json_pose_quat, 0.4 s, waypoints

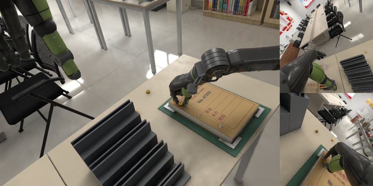R 484 -330 47, -1 -1 -100, 100 -9 0, 4, tips 15 34 125, 16 61 126, 6 44 64, -9 41 57, -21 40 52. L 515 29 450, 0 0 -100, -100 0 0, 96, tips 15 12 123, 21 -106 124, 4 -106 125, -13 -107 122, -28 -104 102. Camera 270 132 567, 49 -57 -66, -83 -53 -16
{"right": {"position": [0.484, -0.330, 0.047], "rotation": [0.000, 0.739, 0.674, -0.004], "gripper": 0.004, "thumb": [0.015, 0.034, 0.125], "index": [0.016, 0.061, 0.126], "middle": [0.006, 0.044, 0.064], "ring": [-0.009, 0.041, 0.057], "little": [-0.021, 0.040, 0.052]}, "left": {"position": [0.515, 0.029, 0.450], "rotation": [0.000, 0.707, -0.707, -0.001], "gripper": 0.096, "thumb": [0.015, 0.012, 0.123], "index": [0.021, -0.106, 0.124], "middle": [0.004, -0.106, 0.125], "ring": [-0.013, -0.107, 0.122], "little": [-0.028, -0.104, 0.102]}}

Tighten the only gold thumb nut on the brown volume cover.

{"right": {"position": [0.484, -0.330, 0.048], "rotation": [0.001, 0.742, 0.671, -0.002], "gripper": 0.006, "thumb": [0.014, 0.031, 0.125], "index": [0.016, 0.064, 0.126], "middle": [0.006, 0.045, 0.065], "ring": [-0.010, 0.041, 0.059], "little": [-0.022, 0.041, 0.052]}}
